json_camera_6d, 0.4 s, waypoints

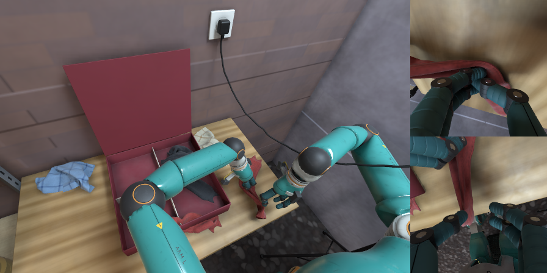R 222 221 665, -22 68 70, 97 4 25, 30, tips 0 -25 146, 12 23 147, -12 23 147. L 161 181 774, 33 61 72, -49 -54 68, 0, tips 0 -3 141, 12 3 143, -12 1 143. Base. Camera 1447, 8 -65 -75
{"right": {"position": [0.222, 0.221, 0.665], "rotation": [-0.140, -0.733, 0.666, 0.966, 0.045, 0.253], "gripper": 0.030, "thumb": [0.000, -0.025, 0.146], "index": [0.012, 0.023, 0.147], "middle": [-0.012, 0.023, 0.147]}, "left": {"position": [0.161, 0.181, 0.774], "rotation": [-0.805, 0.580, -0.124, -0.493, -0.539, 0.683], "gripper": 0.000, "thumb": [0.000, -0.003, 0.141], "index": [0.012, 0.003, 0.143], "middle": [-0.012, 0.001, 0.143]}, "base": [0.000, 0.000, 0.000]}

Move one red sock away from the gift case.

{"right": {"position": [0.221, 0.220, 0.661], "rotation": [-0.144, -0.730, 0.668, 0.966, 0.044, 0.255], "gripper": 0.029, "thumb": [0.000, -0.023, 0.145], "index": [0.012, 0.023, 0.147], "middle": [-0.012, 0.023, 0.147]}, "left": {"position": [0.160, 0.185, 0.778], "rotation": [-0.805, 0.579, -0.126, -0.494, -0.538, 0.683], "gripper": 0.000, "thumb": [0.000, -0.024, 0.125], "index": [0.012, 0.020, 0.132], "middle": [-0.012, 0.018, 0.133]}, "base": [0.000, 0.000, 0.000]}
